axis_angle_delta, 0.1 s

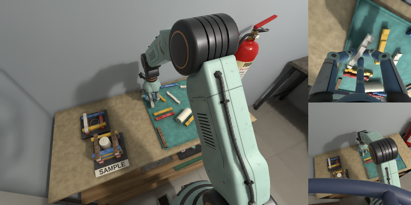R 529 3 935, 0 0 -100, -18 -98 0, 16, tips 0 -18 147, 13 10 145, -11 10 145. Base. Head -22 51. Camera 43 182 1533, 59 -23 -77, -37 -93 0

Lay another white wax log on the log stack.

position: -0.1 2.5 2.4; rotation: 0.41 -0.18 0.89 1.1; gripper: 0.1; thumb: 0.0 0.7 -0.3; index: -0.3 -0.5 -0.2; middle: 0.0 -0.6 -0.1
base: 0.0 0.0 0.0
head: 0.1 -0.1
